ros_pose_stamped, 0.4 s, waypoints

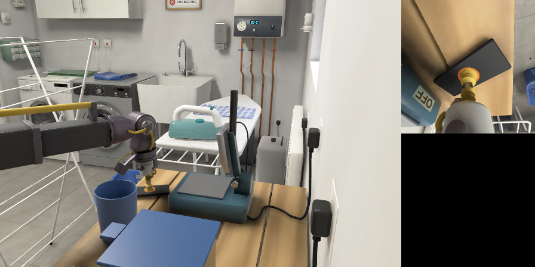R 699 -415 15, 4 -8 -100, 5 100 -8, 0. Camera -76 -790 467, 91 26 -32, 28 -96 0
pose: {position: {x: 0.6987, y: -0.4153, z: 0.0145}, orientation: {x: 0.023, y: 0.999, z: -0.038, w: 0.018}}
gripper: {position: 0.0000}

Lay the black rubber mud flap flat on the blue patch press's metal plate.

pose: {position: {x: 0.6979, y: -0.4184, z: 0.0788}, orientation: {x: 0.032, y: 0.998, z: -0.043, w: 0.027}}
